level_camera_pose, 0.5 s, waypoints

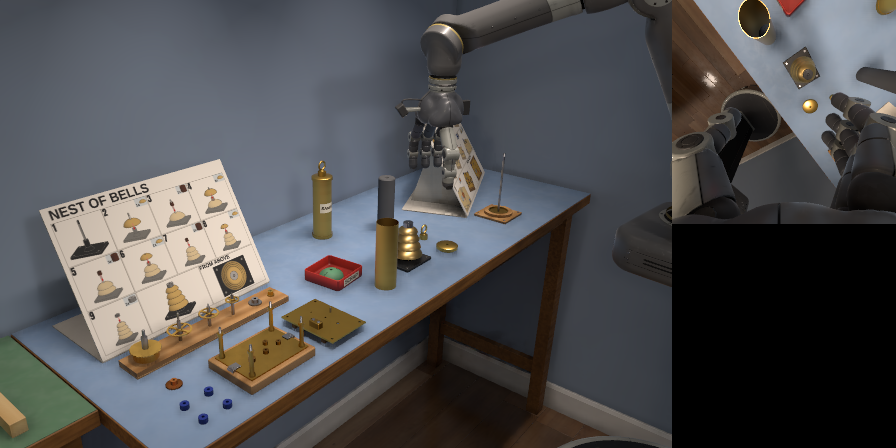R 225 447 1376, -1 100 0, -21 0 98, 118, tips 0 -72 176, 30 70 178, 0 70 179, -30 70 178. Camera 701, 0 39 92, 100 0 0
R556612594499600500479500598118t500500500i500500500m500500500r500500500

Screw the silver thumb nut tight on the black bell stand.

R556611594500600500477500597120t500499500i500501500m500501500r500501500
